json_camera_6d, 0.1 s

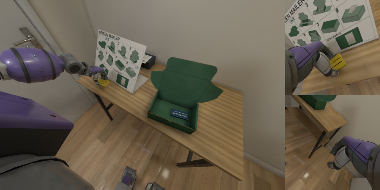R 413 476 206, 0 61 79, 26 -76 59, 31, tips 15 24 124, 20 70 126, 4 69 125, -12 70 122. L -264 -90 630, 0 62 79, -39 73 -57, 47, tips 15 -12 124, 21 -74 126, 4 -74 125, -13 -72 121. Base. Head 25 52. Camera 1306, 0 -62 -79
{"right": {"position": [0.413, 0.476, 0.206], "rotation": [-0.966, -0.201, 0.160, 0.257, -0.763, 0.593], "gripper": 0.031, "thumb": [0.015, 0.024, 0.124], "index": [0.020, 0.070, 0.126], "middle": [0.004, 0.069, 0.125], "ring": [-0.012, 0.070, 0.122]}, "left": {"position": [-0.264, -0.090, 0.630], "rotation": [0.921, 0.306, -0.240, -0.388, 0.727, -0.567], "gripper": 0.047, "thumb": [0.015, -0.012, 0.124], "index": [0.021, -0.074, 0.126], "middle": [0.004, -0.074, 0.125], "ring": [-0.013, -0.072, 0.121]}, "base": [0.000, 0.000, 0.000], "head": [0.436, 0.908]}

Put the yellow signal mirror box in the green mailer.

{"right": {"position": [0.413, 0.476, 0.206], "rotation": [-0.966, -0.201, 0.160, 0.257, -0.763, 0.593], "gripper": 0.031, "thumb": [0.015, 0.024, 0.124], "index": [0.020, 0.070, 0.126], "middle": [0.004, 0.069, 0.125], "ring": [-0.012, 0.070, 0.122]}, "left": {"position": [-0.245, -0.088, 0.614], "rotation": [0.918, 0.312, -0.245, -0.397, 0.724, -0.564], "gripper": 0.033, "thumb": [0.016, -0.027, 0.123], "index": [0.021, -0.064, 0.124], "middle": [0.004, -0.069, 0.124], "ring": [-0.013, -0.071, 0.121]}, "base": [0.000, 0.000, 0.000], "head": [0.435, 0.908]}
